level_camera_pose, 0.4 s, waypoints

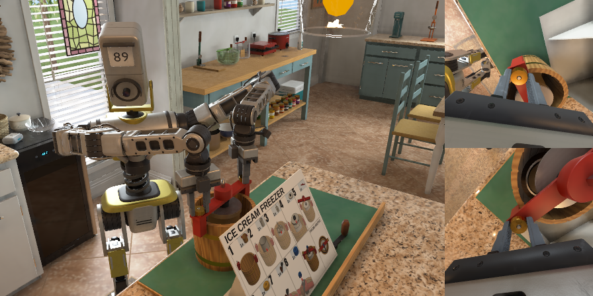R -65 589 897, 0 100 0, 90 0 44, 31. L 66 589 1079, 0 100 0, 32 0 -95, 30. Base. Camera 824, 0 41 91, 100 0 0
R484647474500600500590500544031 L516647520500600500532500405030 B500500500

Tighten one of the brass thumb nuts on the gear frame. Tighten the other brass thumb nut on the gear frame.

R484647474500600500595500470025 L516647520500600500459500409025
